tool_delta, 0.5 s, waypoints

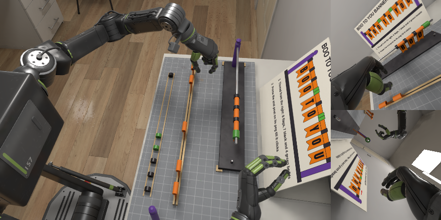R 220 606 257, 91 -11 40, -42 -27 87, 6, tips 15 36 124, 21 58 125, 4 58 125, -13 58 122, -28 60 109. L 84 690 663, 0 100 0, -99 0 16, 15, tips 15 -26 124, 15 -68 125, 6 -43 74, -10 -40 66, -21 -39 59. Base. Camera 844, -6 81 59, 100 7 0

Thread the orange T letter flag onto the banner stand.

R500500500500500500501i500499500m500500500r500500500l500500500 L417542520500500500501t500500500i500500500m500500500r500500500l501500500 B500500500
